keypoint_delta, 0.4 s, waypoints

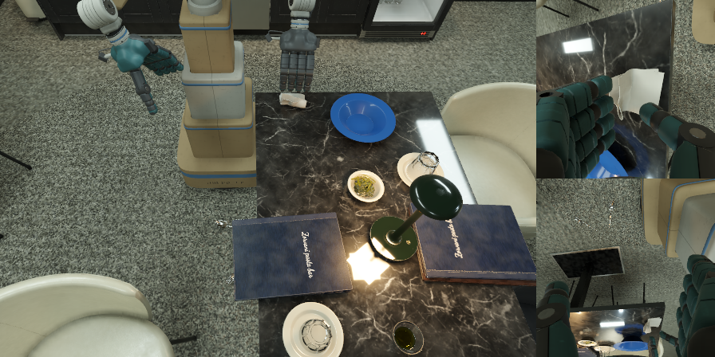R -339 749 799, 37 93 -4, 11 0 99, 156, tips 0 -96 181, 43 93 184, 14 93 184, -14 93 184, -43 93 184. L 115 809 892, -3 85 -52, 4 52 85, 35, tips 0 33 180, 43 -28 184, 14 -28 184, -14 -28 184, -43 -28 184. Camera 1630, 2 86 51, 100 -2 0

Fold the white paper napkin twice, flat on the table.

R500500500t500500500i500500500m500500500r500500500l500500500 L500510506499489483501502508t500492500i500508500m500508500r500508500l500508500
